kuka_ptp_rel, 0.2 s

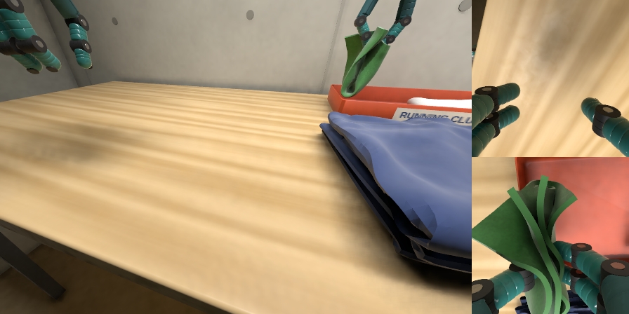R joints 117 53 -84 38 -77 93 -62, 676 -319 162, 1 3 -100, -31 -95 -3, 3, tips 0 -12 145, 12 9 148, -12 8 148. L joints 108 80 -72 112 106 -88 -120, 459 231 143, -5 -7 -100, 100 6 -6, 56, tips 0 37 145, 12 -36 147, -12 -36 147. Torso joints 405. Base. Head 0 32. Camera 188 0 155, 85 0 -53, 0 -100 0

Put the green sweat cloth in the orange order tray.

R: PTP_REL {A1 -0.52, A2 -0.20, A3 0.21, A4 -0.46, A5 0.29, A6 -0.36, A7 -0.26}
R: GRIP(0.0)
L: GRIP(55.6)
